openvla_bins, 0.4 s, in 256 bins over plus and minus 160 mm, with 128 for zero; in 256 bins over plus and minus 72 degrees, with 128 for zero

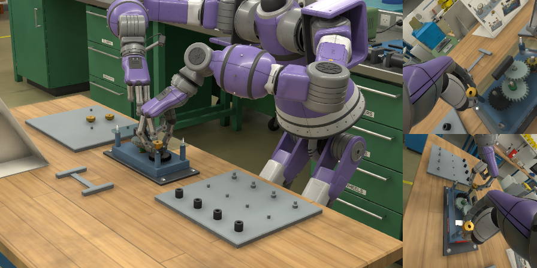R -156 -66 1758, -1 94 33, 17 33 -93, 18, tips 15 30 124, 24 63 125, 6 63 126, -10 44 55. L -104 18 1592, -1 94 35, 94 -10 31, 18, tips 15 -29 124, 24 -62 125, 6 -63 124, -10 -41 57. Base. Camera 662, 1 -94 -34

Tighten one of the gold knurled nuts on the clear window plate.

128 134 130 128 128 128 10 128 128 128 128 128 128 128 128 128 128 128 128 128 128 128 128 128 128 9 128 127 128 128 128 128 128 128 128 128 127 127 128 128 128
